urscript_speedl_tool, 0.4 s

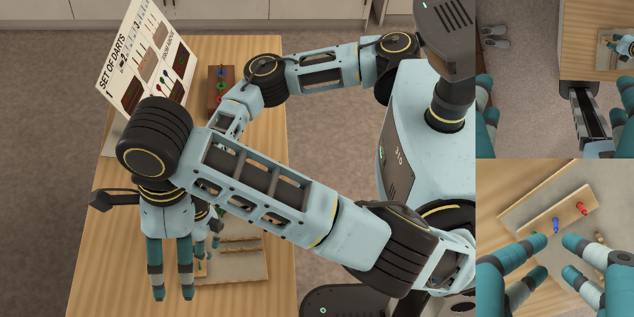R -86 1113 655, 8 100 -4, 48 0 88, 13, tips 19 -14 131, 19 15 131, -19 15 131, -19 -15 131. L -90 669 394, 0 100 0, -3 0 100, 112, tips 19 66 131, 19 -66 131, -19 -66 131, -19 66 131. Base. Camera 1194, -1 78 63, 100 1 0

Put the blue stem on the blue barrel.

speedl(in_tool([0.005, 0.004, 0.047, 0.00, 0.00, 0.00]), a=5) # right
rq_move(226) # right
set_thumb([0.000, 0.000, 0.000]) # right
set_index([0.000, 0.000, 0.000]) # right
set_middle([0.000, 0.000, 0.000]) # right
set_ring([0.000, 0.000, 0.000]) # right
speedl(in_tool([0.000, 0.000, 0.000, 0.00, 0.00, 0.00]), a=5) # left
rq_move(0) # left
set_thumb([0.000, 0.000, 0.000]) # left
set_index([0.000, 0.000, 0.000]) # left
set_middle([0.000, 0.000, 0.000]) # left
set_ring([0.000, 0.000, 0.000]) # left
set_base([0.000, 0.000, 0.000])
